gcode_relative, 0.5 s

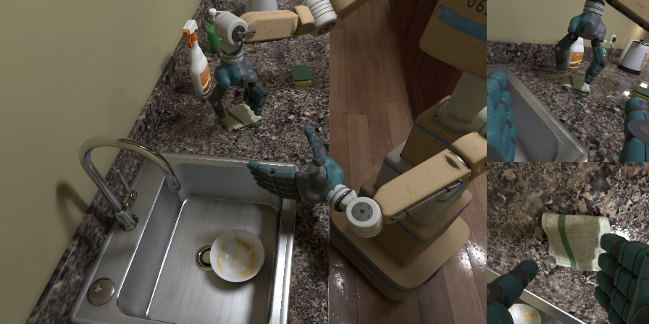R 565 -450 956, 4 1 -100, -99 16 -4, 85, tips 0 -56 181, 43 54 184, 14 54 184, -14 54 184, -43 54 184. L 595 -168 989, 0 -99 -11, -97 -2 23, 156, tips 0 97 180, 43 -93 183, 14 -93 183, -14 -93 183, -43 -93 183. Camera 974 258 1650, -32 -56 -77, -81 58 -8

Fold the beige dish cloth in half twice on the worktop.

T1 G91 G1 X0.7 Y-0.3 Z-0.5 A0.2 B-0.2 C-2.5 S83.9
